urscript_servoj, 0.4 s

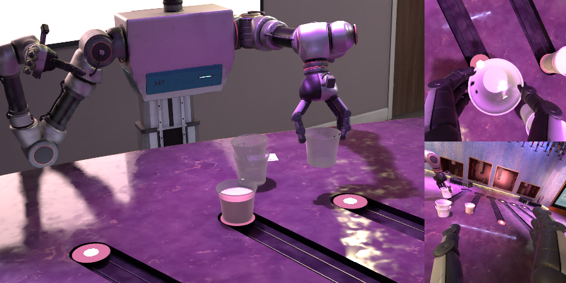R joints -4 31 81 144 -85 86 -117, 326 -427 301, 97 21 -7, 22 -92 33, 126, tips 0 -75 145, 23 74 147, 0 74 147, -23 74 147. L joints 89 15 -67 44 -112 83 -76, 796 126 158, 37 -9 -92, -22 -98 1, 79, tips 0 51 145, 23 -42 147, 0 -46 146, -23 -41 147. Torso joints 754. Camera 2099 -623 673, -89 32 -33, 35 93 -5
servoj([-0.0631, 0.5367, 1.4074, 2.5062, -1.4899, 1.5040, -2.0355]) # right
rq_move(0) # right
set_thumb([0.000, -0.075, 0.145]) # right
set_index([0.023, 0.074, 0.147]) # right
set_middle([0.000, 0.074, 0.147]) # right
set_ring([-0.023, 0.074, 0.147]) # right
servoj([1.5614, 0.2538, -1.1700, 0.7741, -1.9596, 1.4531, -1.3194]) # left
rq_move(94) # left
set_thumb([0.000, 0.051, 0.145]) # left
set_index([0.023, -0.042, 0.147]) # left
set_middle([0.000, -0.046, 0.146]) # left
set_ring([-0.023, -0.041, 0.147]) # left
set_torso([0.754])

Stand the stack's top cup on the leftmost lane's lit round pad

servoj([-0.0630, 0.5364, 1.4080, 2.5059, -1.4887, 1.5042, -2.0361]) # right
servoj([1.5395, 0.1251, -1.1590, 0.3518, -1.9914, 1.2764, -1.4865]) # left
rq_move(125) # left
set_thumb([0.000, 0.044, 0.145]) # left
set_index([0.023, -0.038, 0.147]) # left
set_middle([0.000, -0.042, 0.146]) # left
set_ring([-0.023, -0.036, 0.147]) # left
